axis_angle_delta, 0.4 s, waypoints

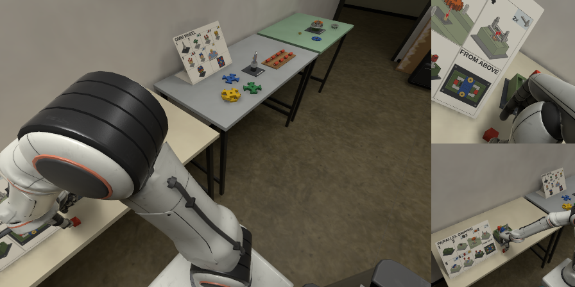R 561 227 74, 0 1 -100, 99 -16 0, 21, tips 21 37 177, 21 97 178, 9 62 105, -14 57 94, -30 55 85. Base. Camera -6 99 756, 45 -50 -74, -74 -67 0

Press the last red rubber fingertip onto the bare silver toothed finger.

position: 0.1 -0.4 -2.6; rotation: -0.03 0.04 -1.00 1.0; gripper: 1.7; thumb: 0.0 0.2 0.0; index: 0.0 -0.2 0.0; middle: -0.1 0.0 0.0; ring: 0.0 0.0 0.1; little: 0.1 0.0 0.0
